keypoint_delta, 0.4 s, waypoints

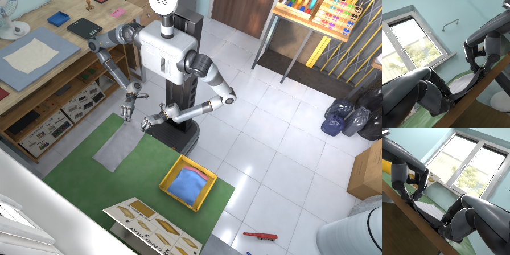R -300 1246 828, -13 72 -68, -14 -70 -70, 1, tips 18 31 124, 24 49 124, 6 49 123, -13 41 61. L -199 1247 763, -57 72 -40, 58 69 42, 2, tips 18 -29 124, 24 -48 123, 6 -48 123, -13 -40 63. Base. Camera 1274, 7 84 53, 100 -8 0

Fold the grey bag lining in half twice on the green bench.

R475461465518514518517523522t500511498i500497499m500498500r500500499 L480459462508512521512521521t499488497i500502500m500501499r500499499 B500500500
